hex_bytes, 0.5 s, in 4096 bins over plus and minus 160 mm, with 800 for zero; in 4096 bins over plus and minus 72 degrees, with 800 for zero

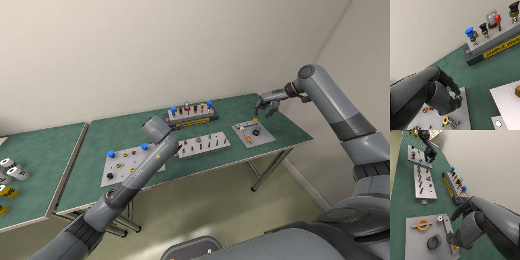R 329 392 506, -4 100 1, -88 -4 47, 17, tips 17 24 123, 26 69 125, 6 44 75, -13 40 67. L -172 480 395, -1 100 3, 56 3 -83, 0, tips 16 -34 123, 24 -57 125, 6 -44 72, -13 -40 64. Base. Head -14 45. Camera 533, 0 71 71, 100 0 0

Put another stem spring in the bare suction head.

800800800800800800D40800800800800800800800800800800800800AF29E371B7FF808A2FFFD8008008008008008008007FF7CD7FF7FF7C4800800800800800
